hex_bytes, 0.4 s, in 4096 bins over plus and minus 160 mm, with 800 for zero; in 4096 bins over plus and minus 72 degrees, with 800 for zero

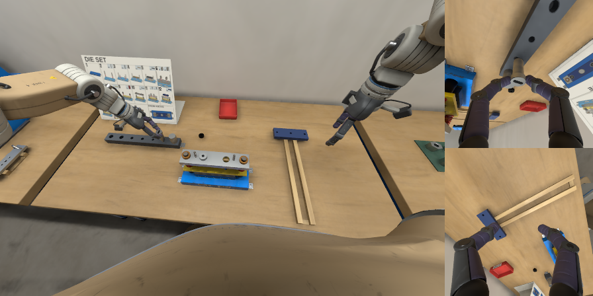R 349 361 295, 0 100 0, -59 0 -81, 69, tips 0 -43 146, 0 42 147. L -281 503 417, 36 91 18, -43 0 90, 21, tips 0 18 146, 0 -20 146. Base. Head -9 56. Camera 597, 0 83 55, 100 0 0

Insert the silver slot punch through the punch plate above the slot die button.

80080080080080080074F80080080080080080068877A5828017FA7FEF22800800800800800800800800800800800
